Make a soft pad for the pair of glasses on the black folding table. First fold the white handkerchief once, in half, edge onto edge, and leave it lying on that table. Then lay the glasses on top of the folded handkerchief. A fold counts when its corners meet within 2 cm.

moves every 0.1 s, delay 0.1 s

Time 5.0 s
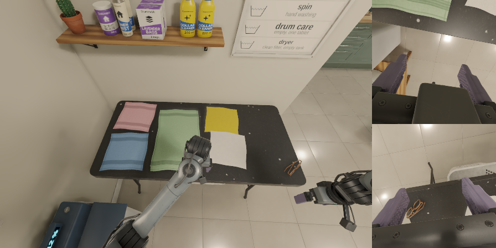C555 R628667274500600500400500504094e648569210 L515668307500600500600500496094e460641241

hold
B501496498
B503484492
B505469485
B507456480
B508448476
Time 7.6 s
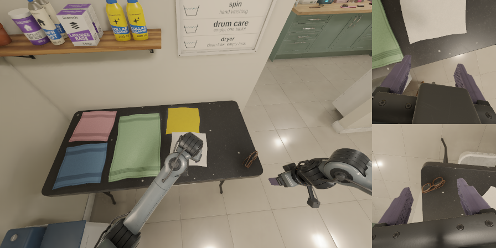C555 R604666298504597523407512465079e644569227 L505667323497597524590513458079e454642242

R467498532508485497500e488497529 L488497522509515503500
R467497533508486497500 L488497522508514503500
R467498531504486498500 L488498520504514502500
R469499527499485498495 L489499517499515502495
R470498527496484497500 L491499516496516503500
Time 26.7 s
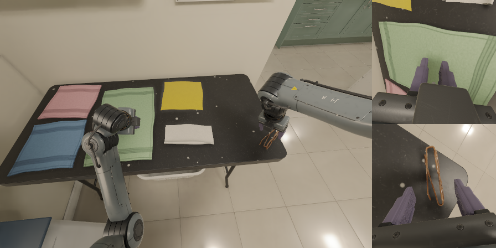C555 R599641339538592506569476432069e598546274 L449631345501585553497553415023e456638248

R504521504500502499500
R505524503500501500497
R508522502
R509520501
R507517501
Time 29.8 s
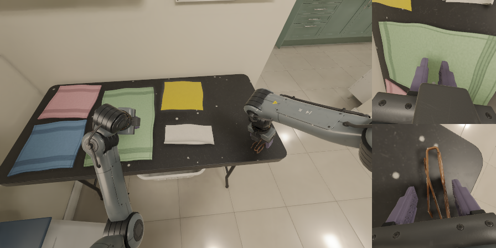C555 R592655335539592502562476425058e595555277 L449631345501585553497553415023e456638248

R500500500500500500496
hold
R500500500500500500496
hold
R500500500500500500496
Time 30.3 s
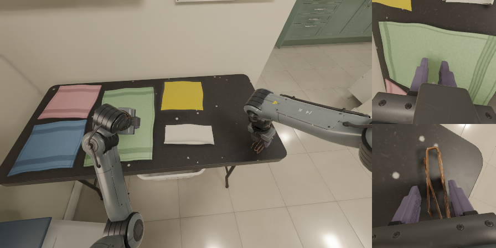C555 R592655335539592502562476425050e595555277 L449631345501585553497553415023e456638248

hold
R500500500500500500496
hold
R500500500500500500496
hold
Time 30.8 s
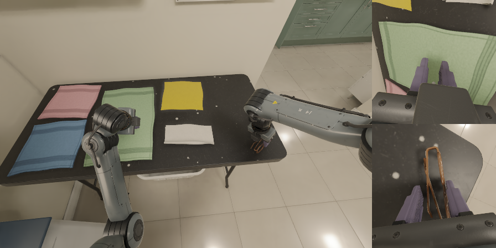C555 R592655335539592502562476425040e595555277 L449631345501585553497553415023e456639248

R500500500500500500496
hold
R498494500
R495484501499499500500
R493477502
R493477502
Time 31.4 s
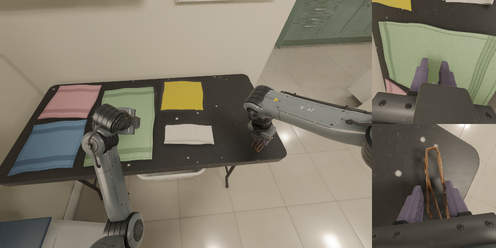C555 R591650335539592502563476426040e594553277 L449631344501585553497553415023e456638248

R495484500
hold
hold
R500500500
hold
R497500501500498500500
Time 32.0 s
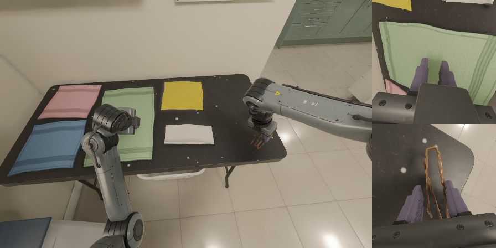C555 R589645336539592502563475426040e593549277 L449631345501585553497553415023e456638248

R492500502500493500500
R486499504500488500500
R483498505500484500500
R481498505500482500500
R480498505500482501500e497491499
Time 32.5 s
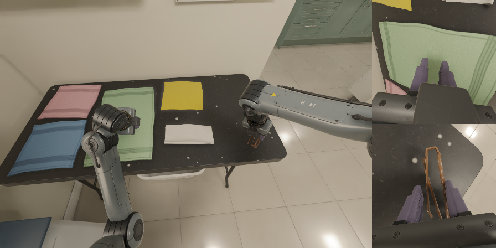C555 R582644337538592510576475440040e593548277 L449631345501585553497553415023e456639248

R480498505500482501500
R480499504500482500500
R480499504501483500500
R480498505501483500500
R480498505500482501500
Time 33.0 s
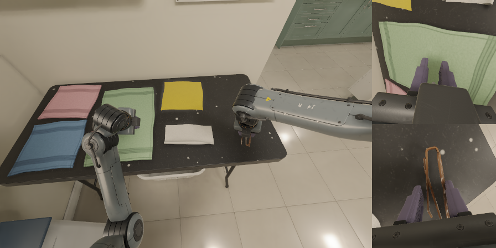C555 R571644340532592522592476469040e591544276 L449631345501585553497553415023e456639248

R480499504500482501500e504501499
R480499504500482500500e504505500
R480499504500482500500e502505501
R479499504500482500500e503506501
R479499505500482500500e502506501
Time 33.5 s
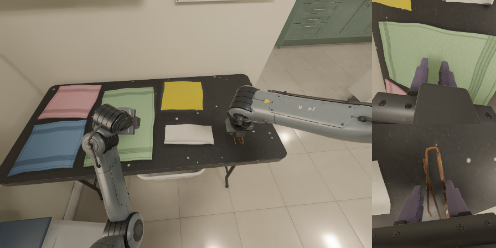C555 R560643342522592531597476503040e592545276 L449631345501585553497553415023e456639248

R479500504500483501500
R479500503500483501500
R479499504500482500500
R478500504500482500500
R478500504500482500500
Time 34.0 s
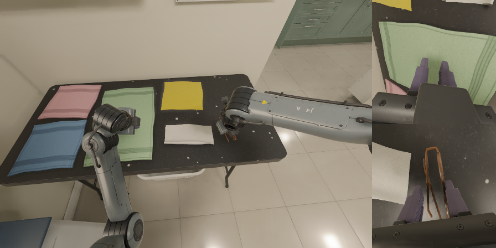C555 R548643344510592537590476536040e592546276 L449631345501585553497553415023e456639248

R479501503500482500500
R479501503500483501500
R478501503500483501500
R478500504501482500500
R478500504501482500500
